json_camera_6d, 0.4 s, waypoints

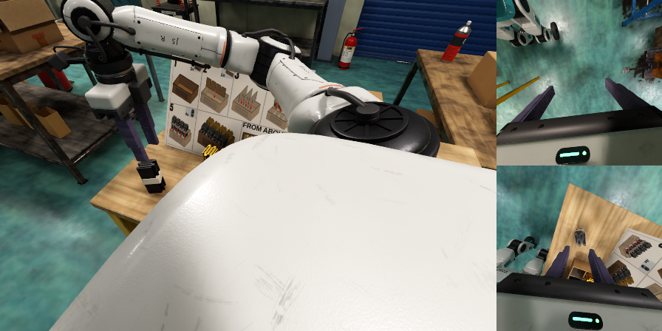R -232 -41 522, 0 70 72, 13 -71 69, 48. L -446 403 -172, 0 69 72, -34 68 -65, 128. Base. Head -70 46. Camera 502, 0 -70 -72
{"right": {"position": [-0.232, -0.041, 0.522], "rotation": [-0.992, -0.088, 0.090, 0.126, -0.710, 0.693], "gripper": 0.048}, "left": {"position": [-0.446, 0.403, -0.172], "rotation": [0.939, 0.250, -0.238, -0.345, 0.676, -0.651], "gripper": 0.128}, "base": [0.000, 0.000, 0.000], "head": [-1.219, 0.802]}

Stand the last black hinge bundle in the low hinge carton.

{"right": {"position": [-0.249, -0.032, 0.536], "rotation": [-0.995, 0.069, -0.071, -0.099, -0.716, 0.691], "gripper": 0.048}, "left": {"position": [-0.446, 0.403, -0.173], "rotation": [0.939, 0.249, -0.238, -0.345, 0.676, -0.651], "gripper": 0.128}, "base": [0.001, 0.000, 0.000], "head": [-1.206, 0.802]}
